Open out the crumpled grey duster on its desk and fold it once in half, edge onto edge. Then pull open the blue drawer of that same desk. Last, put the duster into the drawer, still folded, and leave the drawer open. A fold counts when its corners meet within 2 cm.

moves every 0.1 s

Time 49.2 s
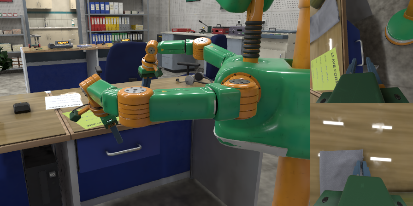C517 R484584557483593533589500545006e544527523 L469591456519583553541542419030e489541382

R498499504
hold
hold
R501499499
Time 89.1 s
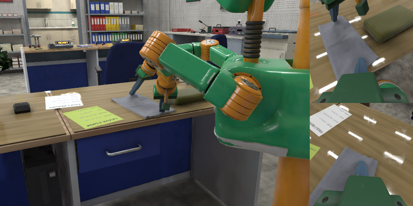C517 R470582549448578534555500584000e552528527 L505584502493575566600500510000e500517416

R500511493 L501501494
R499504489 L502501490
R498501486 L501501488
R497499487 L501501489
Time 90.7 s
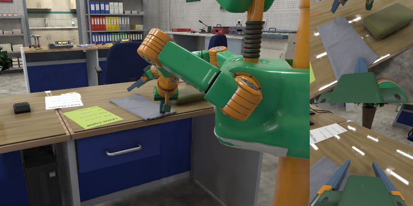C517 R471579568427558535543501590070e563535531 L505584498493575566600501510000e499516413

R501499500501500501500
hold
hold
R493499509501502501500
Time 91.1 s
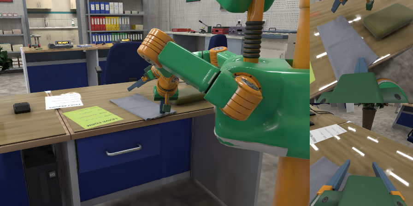C517 R471578569426557535543500590070e563535531 L505584497493575566600501510000e499516413

R485499520501504502500
R481499525501505502500
R483498524501505502500
R490499514
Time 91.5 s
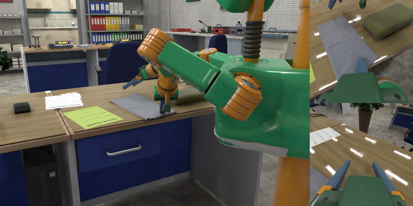C517 R464578578427555540549500587070e551537528 L505584497493575566600501510000e499516413

hold
hold
R501499499
hold
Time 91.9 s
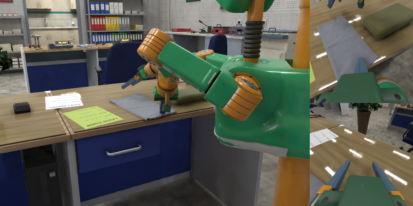C517 R463578580427555541550500587070e549538527 L505584497493575566600501510000e499516413

hold
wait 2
R501499497
hold
hold
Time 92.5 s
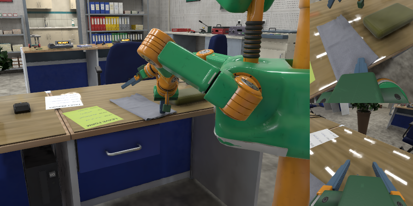C517 R463578580427555541550500587070e550538528 L505584497493575566600500510000e499516413

hold
R501500496 L490493504501498500500
R500500492500499500500 L479485511502495500500e503498503
R499500487500498499500 L468486517504492501500e502503508
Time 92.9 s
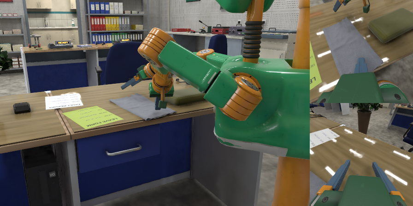C517 R462579578427555541549500587070e550538528 L499581501490574567599500514000e500515413

R499500483500497499500 L460491520506489502500e500511512
R499500481500496499500 L455493522507487502500e500516515
R499501480499495499500 L455494522507486502500
R499501483499496498500e501495499 L461499519506488502500
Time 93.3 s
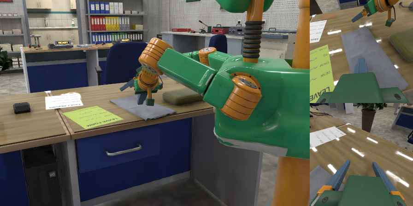C517 R461579572426556537544500590070e552536528 L484579510479569569596500529000e500521418

R500500487 L468504516505491502500
R500499491 L478511512503495502500
R501500495500499500500 L486516508
L490511501
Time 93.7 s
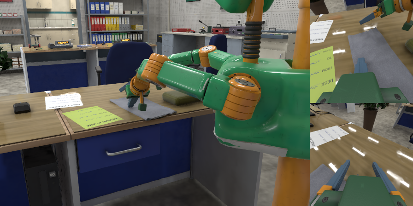C517 R461579569426557535543500590070e552534528 L474583516473566570593500536000e500531424

L491504496501499501500
L490501493
L490501492
L490502492
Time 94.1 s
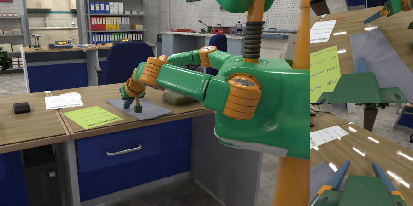C517 R461579569426557535542500591070e552535528 L469584514472565571593500537000e499533423

L491502492
hold
L498502496
hold
hold
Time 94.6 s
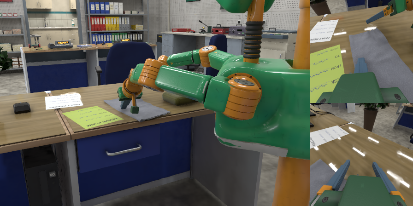C517 R461579569426557535542500591070e552535528 L467584512472565571593500537000e498533421

hold
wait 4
R503497487498498496479
R507495476496497492464
R509495472496497490500
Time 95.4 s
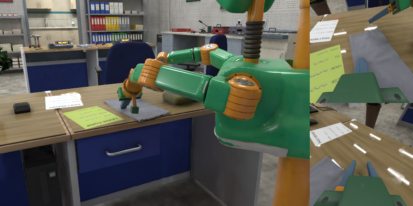C517 R463578563429563531540500592034e553533528 L467584512472565571593500537000e498533421

R509497472496497490489
R509499473496496490500
R508501475496496491500
R505501483
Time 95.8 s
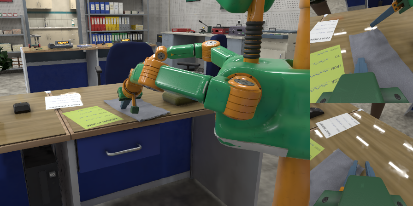C517 R466578553437573525536500593024e554529528 L467584512472565571593500537000e498533421

R502500493499499498500
hold
hold
R502506499502500499500
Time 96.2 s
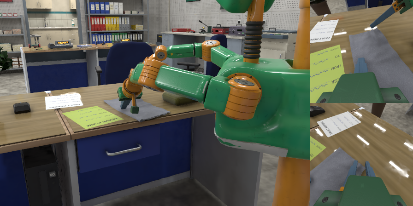C517 R466578553437574524536500593024e554529528 L467584512472565571593500537000e498533421

R503511500503500498500
R503512500503500499500
R501509499
R501508499
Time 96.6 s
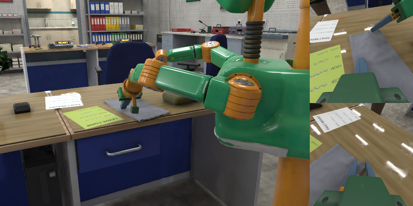C517 R467583553438574526535496593024e554530528 L467584512472565571593500537000e498533421

R500507499
hold
hold
R501500499
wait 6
R500502499
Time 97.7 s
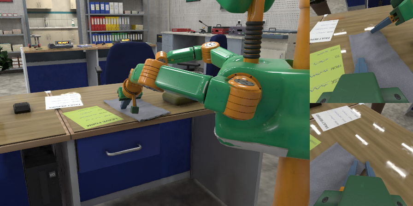C517 R467584553438574526536496593024e554531528 L467584512472565571593500537000e498533421

R500503499500500500495
R500502498
R500502498500500499497
R500502498
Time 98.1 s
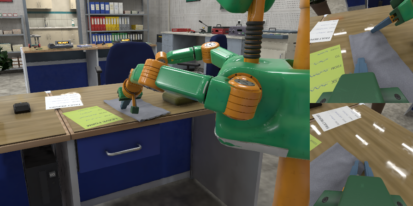C517 R467584552438574526535497593017e554531528 L467584512472565571593500537000e498534421

R500502498500500500496
hold
R500502498
R500502498500500499500
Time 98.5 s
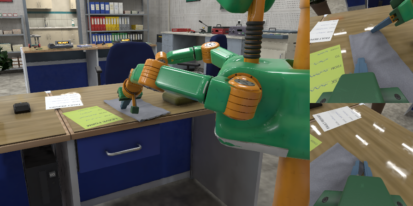C517 R467584552438574526536497593013e554531528 L467584512472565571593500537000e498534421

hold
hold
hold
R500502498500500499496
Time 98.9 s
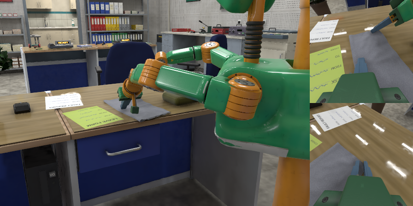C517 R467584552438574526536497593011e554531528 L467584512472565571593500537000e498534421

R499502497500500499494
R499502497
R500502497500500500500
hold
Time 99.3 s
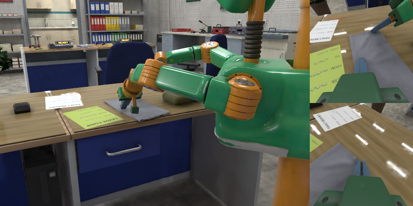C517 R466584551438574526536496593004e553531528 L467584512472565571593500537000e498534421

hold
hold
R500502499500500499497
R500502498
R500502498500500500504
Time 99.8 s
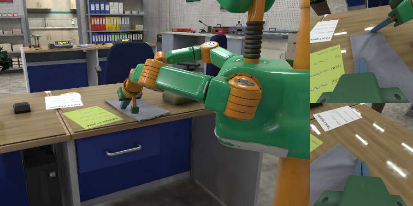C517 R466584551438574527536496593002e553531528 L467584512472565571593500537000e498534421

hold
hold
hold
R500502499500500499495
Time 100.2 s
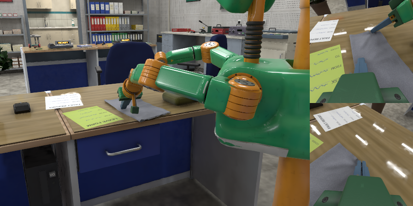C517 R466584551438574527536496593002e553531528 L467584512472565571593500537000e498534421

hold
hold
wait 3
R500498498500500500510
R500495498500500500508
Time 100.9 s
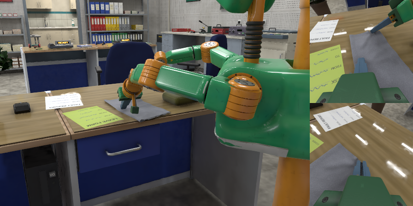C517 R466584550438574527536496593006e553530528 L467584512472565571593500537000e498534421

R500495500
R501496501500500500504
hold
R501497501500500500517
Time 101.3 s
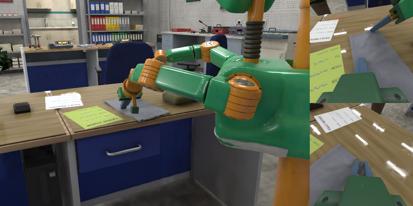C517 R466582551438574527536496593016e553530528 L467584512472565571593500537000e498533421

R500490504500500501500
R499484509501501503513
R495489517502502507500
R491498525503503510514
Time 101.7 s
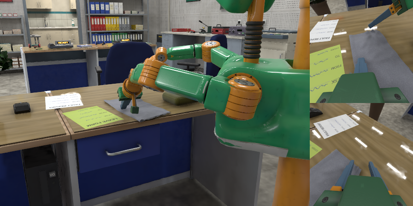C517 R465578557434569529538497593056e554530528 L467584512472565571593500537000e498533421

R489503530503504512500
R489504529503505513500
R493502518
R498500507502501503500
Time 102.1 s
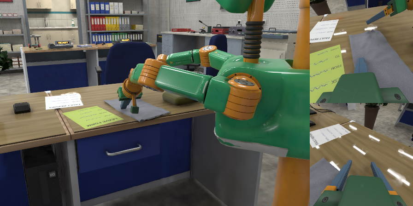C517 R461579566427559534542500591060e552534528 L467584512472565571593500537000e498533421

hold
hold
R506493490499502499500 L507488490497502500500
R511486481498504498493 L513476480493504500510
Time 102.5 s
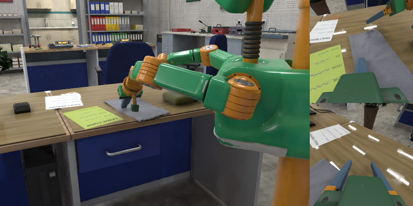C517 R462578565428560535544500590059e554534529 L468581510473567569594501535000e497531420

R517484476497509495500 L520472469486508499508
R521488475495513493495e504483498 L526476462478513498504
R522491476494515492500 L528479459475517498500
R521493477494516491495 L528482459474518498506
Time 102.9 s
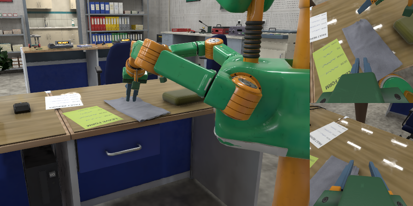C517 R469573556439567542557501582048e557527528 L476572497483583553598507519012e497521414

R518495477494515491500 L525488458474520498500
R514497479494514492494 L521496457476523499506e507491504
R510500481495513494500 L515504456479528501500
R507503481495512496495 L510511455480532502506
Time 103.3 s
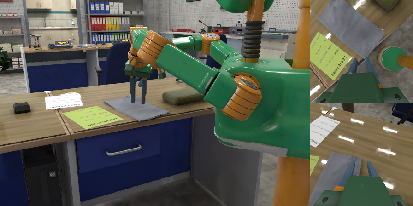C517 R475572547457577548575500566032e553522525 L484570477497597524597509477030e499516413

R505504483495511496500 L505516458481532502500
R504504487496511496500 L500518462484532503500
R503502491498507498500 L492520468498530503500
R502501493499503499500 L485523474513528502500e479516449
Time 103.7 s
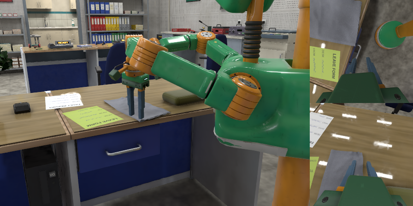C517 R477573543467580549583500556032e547520522 L482578463501599515576509436030e495519406

L480524480522527500500e482526443
L476525484524526500500
L473525487525526500500
L475524488523524501500
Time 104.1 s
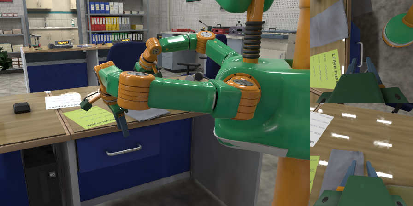C517 R477573542467581549583500556032e547520522 L472588457515587547548535420030e489533385

L484516491515515501500
hold
hold
L501499500
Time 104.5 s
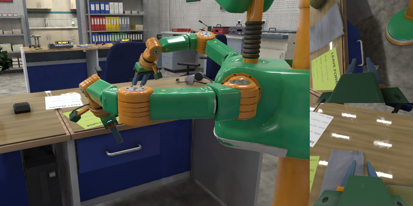C517 R477573542467581549583500556032e547520522 L469591456519583553541543419030e489540382

R501500499
hold
L501502500
L503509505
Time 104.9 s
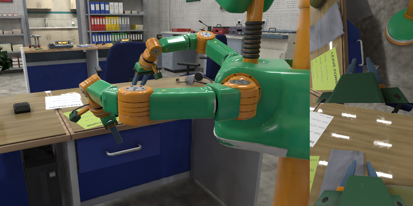C517 R477573542467581549583500556032e547520522 L469592456519583553541542419030e489540382

L505518511500500500497
L506522514
L505523513
L505523513
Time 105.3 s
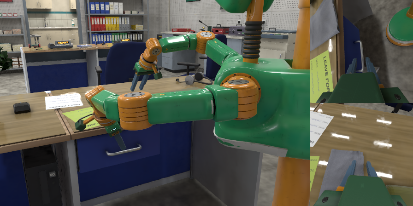C517 R477573542467581549583500556032e547520522 L471601462519583553541542419027e488545386

L505524513
L505523513
L505522512500500501500e501509515
L503513507
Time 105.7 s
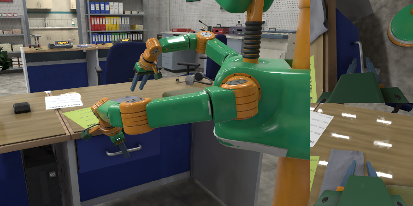C517 R477573542467581549583500556032e547520522 L473611467519583553541542419027e489550392

L501504502
hold
L501499499500500500486
hold
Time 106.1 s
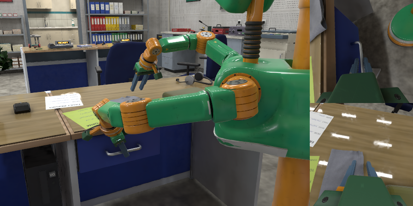C517 R477573542467581549583500556032e547520522 L473611468519583553541542419013e489550393

hold
L501500499
L501500499500500500487
hold
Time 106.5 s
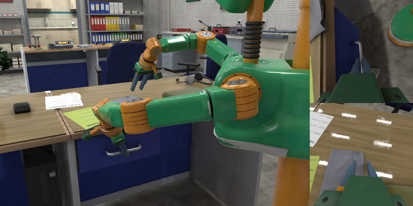C517 R477573542467581549583500556032e547520522 L473611468519583553541542419010e489550393

hold
hold
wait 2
L508499485500500500500
L515499471498500499500
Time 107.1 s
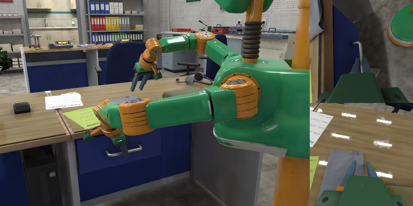C517 R476574543467581549583500556032e547520522 L475611464518583553542542419010e489550390

L520499462
L521500463497501498500
L521500463496501498500
L520500464496501498500
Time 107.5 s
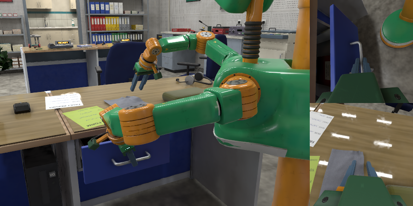C517 R476573542467581549583500556032e547520522 L482611449520585549542538418010e491548375

L520500465496501498500e509492474
L520500464496501498500
L520500466496501498500
L519500468497501498500
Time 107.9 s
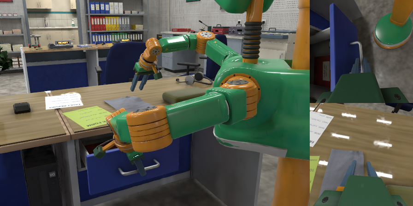C517 R476573542467581549583500556032e547520522 L489611435521586546543534416010e496545363

L519501468497501498500
L519501468496500498500
L520501467496500497500
L520501468496501497500
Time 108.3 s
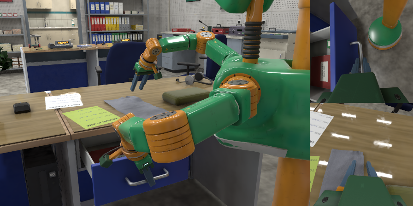C517 R477573542467581549583500556032e547520522 L496611421523587543544530415010e504544352

L519501469
L518501471497501498500
L513501481
hold
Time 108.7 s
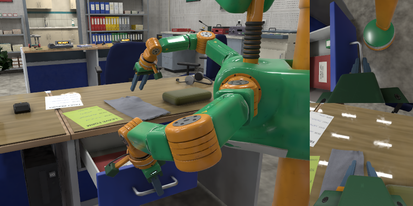C517 R477573542467581549583500556032e547520522 L501611411524588541544528414010e513543345

hold
hold
L503501500499500500518
hold
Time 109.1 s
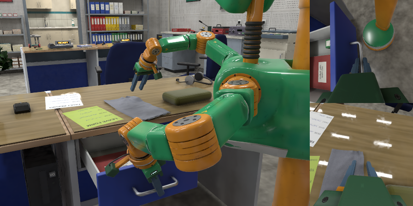C517 R477573542467581549583500556032e547520522 L501611411525588540544527414011e513543345

hold
hold
L498490496
L493471488
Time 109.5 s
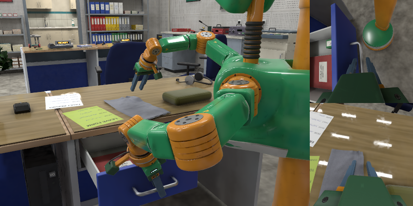C517 R477573542467581549583500556032e547521522 L501608410525588540544526414028e513543345

L490457484
L490454486
L491459501496498500500
L492465520491494502500e473485519
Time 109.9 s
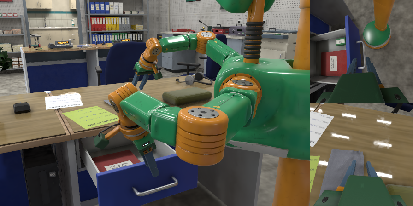C517 R477573542467581549583500556032e547521522 L496592407523589538545525414028e515540343

L493470535488492503500
L495473541487492504500
L495473543487491504500
L495472544488491504500
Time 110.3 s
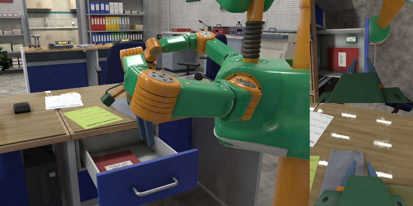C517 R477573542467581549583500556032e547520522 L493578425513597519555509417028e498530360

L497478534491493504500
L499489517496496502500
hold
L501500499
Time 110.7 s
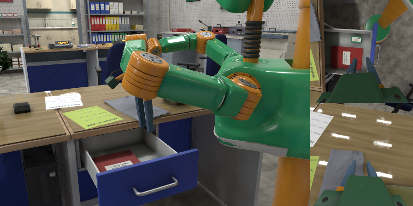C517 R477573542467581549583500556032e547520522 L492574431510599513559505419028e494523373

hold
R501500499498500499500 L503499511500494500500e499494509
R501502499496499497500 L506497531500484500500e497486528
R502503499494498496500 L509495546499477499500
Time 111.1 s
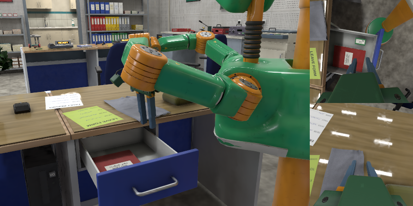C517 R477574542469583546582500557032e546520522 L494573439508599513570504429028e493521378

R502503499494498496500 L511494551499475499500
R502502498494499496500 L512494552500474499503
R501502497494499496500 L512494551500474499500
R501502497493499496500 L511496550502474499500
